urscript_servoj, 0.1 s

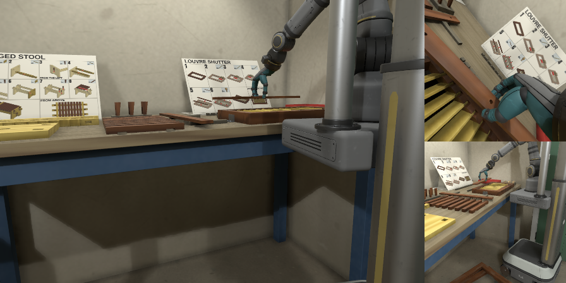R joints 28 10 49 120 -14 16 7, 467 162 883, -1 1 -100, 92 39 0, 32, tips 13 16 105, 17 60 106, 4 60 106. Torso joints 455. Base. Camera -605 500 893, 98 -13 -17, -14 -99 -2
servoj([0.4882, 0.1809, 0.8551, 2.0983, -0.2424, 0.2878, 0.1233])
rq_move(155)
set_thumb([0.013, 0.016, 0.105])
set_index([0.017, 0.060, 0.106])
set_middle([0.004, 0.060, 0.106])
set_torso([0.455])
set_base([0.000, 0.000, 0.0000])

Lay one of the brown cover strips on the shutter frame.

servoj([0.3814, 0.1676, 0.7202, 2.1118, -0.3659, 0.2783, 0.3072])
rq_move(203)
set_thumb([0.013, 0.028, 0.102])
set_index([0.017, 0.053, 0.104])
set_middle([0.004, 0.055, 0.105])
